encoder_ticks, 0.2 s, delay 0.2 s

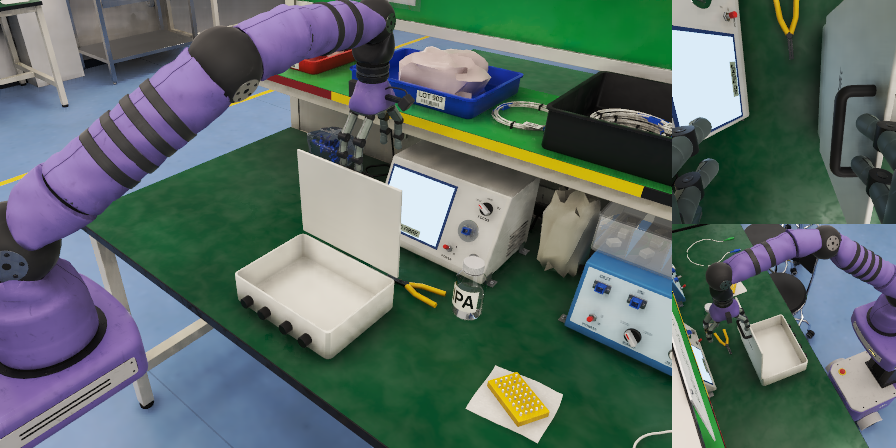R joints 31 53 47 55 144 -82 6, 683 -120 1032, 4 0 -100, -100 0 -4, 110, tips 18 -63 147, 18 63 147, -18 63 147, -18 -63 147. Torso joints 530. Camera -105 -730 1504, 63 56 -54, 67 -75 0
2399,2646,2584,2672,3689,1110,2118,110,18,-63,147,18,63,147,-18,63,147,-18,-63,147,530

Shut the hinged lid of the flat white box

2434,2631,2587,2777,3686,1181,2144,110,18,-63,147,18,63,147,-18,63,147,-18,-63,147,530
